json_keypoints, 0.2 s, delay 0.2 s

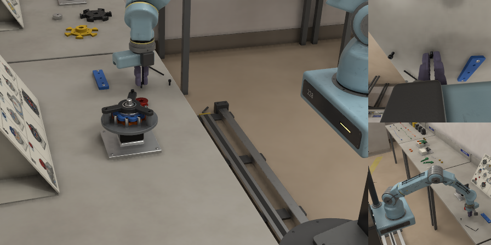R 584 -244 23, 0 0 -100, 99 17 0, 8. Base. Camera 921 1213 743, -26 -83 -49, -96 29 2
{"arm": {"points": [584.0, -244.0, 143.4, 570.1, -246.0, 23.4, 597.3, -241.3, 23.3]}, "base": [0.0, 0.0, 0.000]}

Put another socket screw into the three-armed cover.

{"arm": {"points": [584.0, -243.5, 149.9, 571.3, -245.3, 30.0, 596.0, -241.1, 29.9]}}
